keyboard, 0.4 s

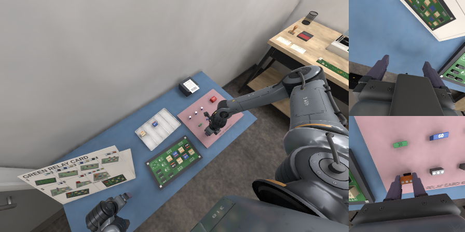R 239 833 277, 0 100 1, 77 0 64, 30. L -268 778 -124, 0 100 0, 68 0 74, 94. Base. Camera 1738, 0 90 43, 100 0 0

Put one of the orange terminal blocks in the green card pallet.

R> a40 r33 s55 e1 x9
